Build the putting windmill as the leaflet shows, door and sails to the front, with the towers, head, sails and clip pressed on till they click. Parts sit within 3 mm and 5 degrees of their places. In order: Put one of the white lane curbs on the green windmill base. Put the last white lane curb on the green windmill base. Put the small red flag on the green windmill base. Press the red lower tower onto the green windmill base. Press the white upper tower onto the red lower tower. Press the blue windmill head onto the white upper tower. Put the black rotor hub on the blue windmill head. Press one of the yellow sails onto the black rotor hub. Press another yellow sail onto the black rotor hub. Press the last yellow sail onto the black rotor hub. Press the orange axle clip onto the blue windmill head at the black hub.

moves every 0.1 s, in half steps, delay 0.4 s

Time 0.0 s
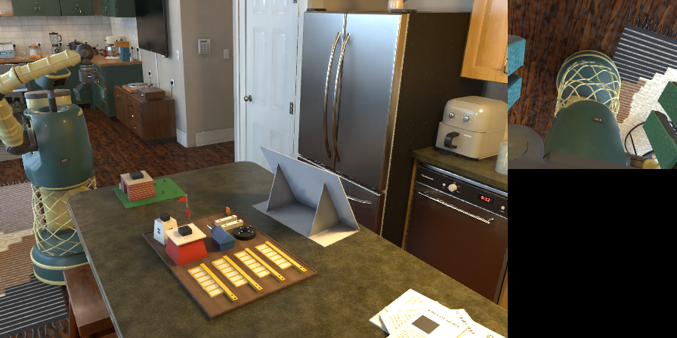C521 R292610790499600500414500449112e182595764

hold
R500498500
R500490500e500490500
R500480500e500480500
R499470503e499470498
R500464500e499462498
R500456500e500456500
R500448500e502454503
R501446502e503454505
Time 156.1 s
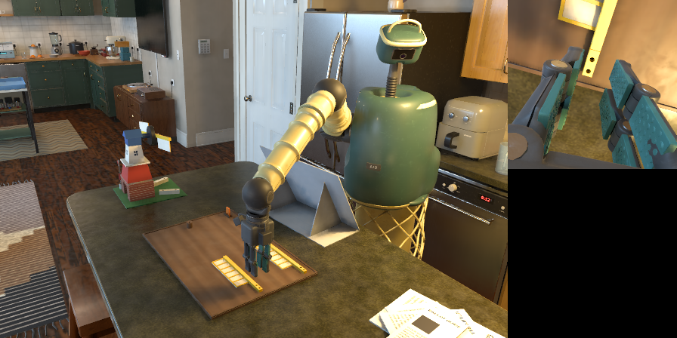C521 R503676516500600500583500555028e563568607

hold
hold
R501518502500502500500
R501540502
R501556502
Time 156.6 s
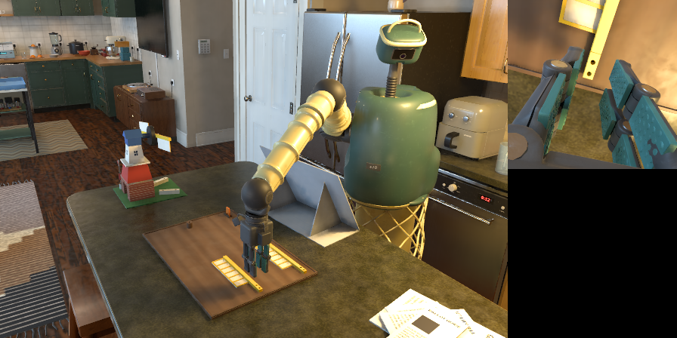C521 R502676516500600500583500555028e563568607

R498556501499500498500
R501544502
R501526502
R501510502
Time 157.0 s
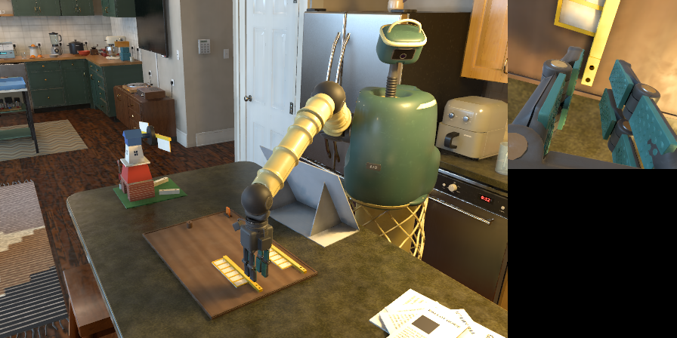C521 R502682517500600500584499554028e562570607

hold
R500500500
hold
hold
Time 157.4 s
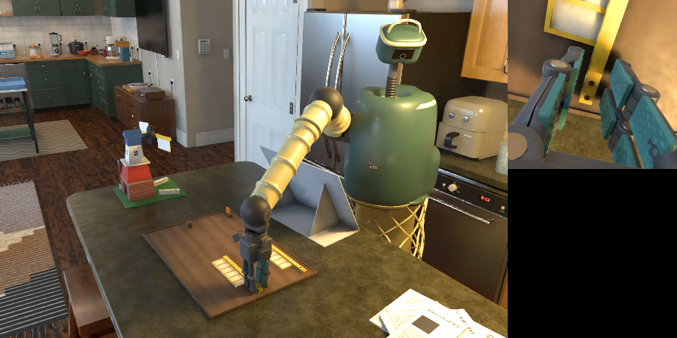C521 R502690517501600500584499554028e561575605

hold
R503498501
hold
R502498499
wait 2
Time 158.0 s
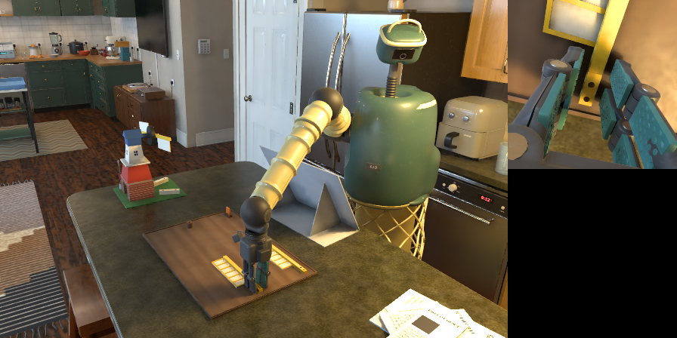C521 R502690517501600500584499554028e561575605

hold
R500500500500500500472
hold
hold
hold
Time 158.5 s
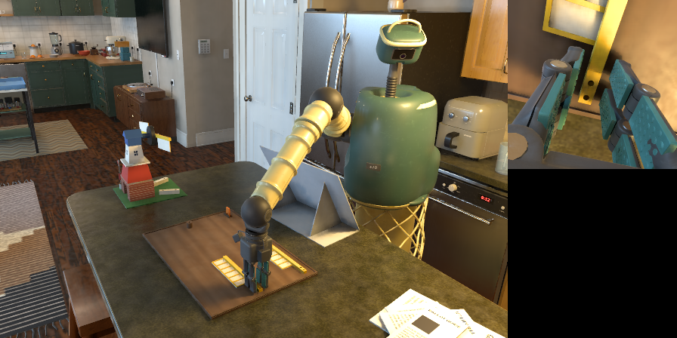C521 R502690517501600500584499554028e561575605

R503490501
R500474500
R500464500
R501464502
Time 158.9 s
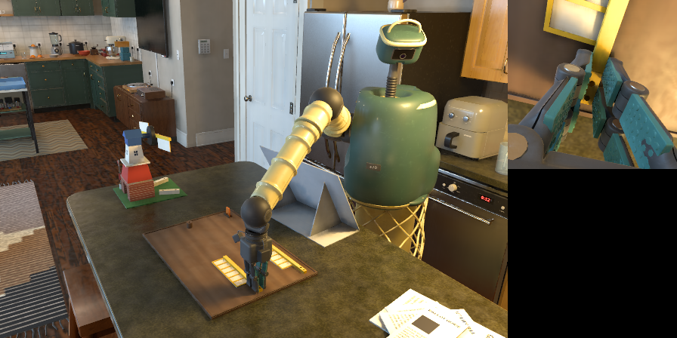C521 R502690517501600500584499554013e561575605

R503474501
hold
R500498500
hold
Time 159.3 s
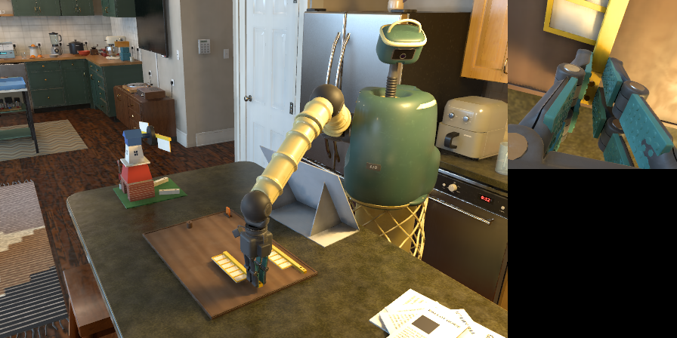C521 R502685517501600499584499554013e561573606

hold
hold
Re515506494
Re527510487
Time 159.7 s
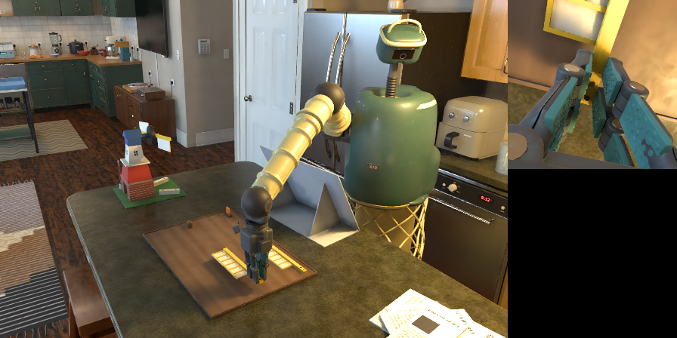C521 R503682517501600500584499554013e562571606

R502496499
R500476500501500502500
R498454501e493474516
R498422501e473450533
R500396500e471442539
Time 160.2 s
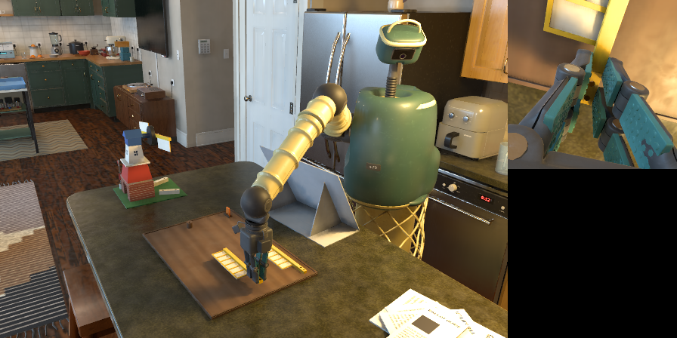C521 R502682517501600500584499554013e564572605

R498380501
R500376504
R494376515500494500500
R483380532497486504500
